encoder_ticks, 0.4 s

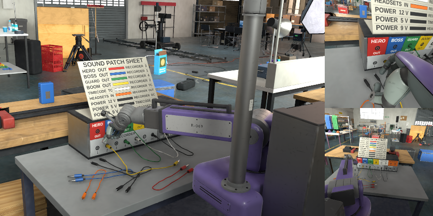R joints -30 85 52 -27 -45 82, 662 309 145, 25 43 -87, 87 -50 1, 8, tips 17 28 104, 18 67 105, 6 36 87, -8 32 78, -18 32 70. Torso joints 654. Base. Camera -752 900 751, 81 -52 -28, -53 -85 4
1706,3019,52,1738,1531,2983,8,17,28,104,18,67,105,6,36,87,-8,32,78,-18,32,70,654,0,0,2048

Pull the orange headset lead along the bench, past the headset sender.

1708,2999,45,1926,1614,2715,9,17,28,104,17,67,105,6,36,86,-9,32,78,-17,32,71,654,0,0,2048
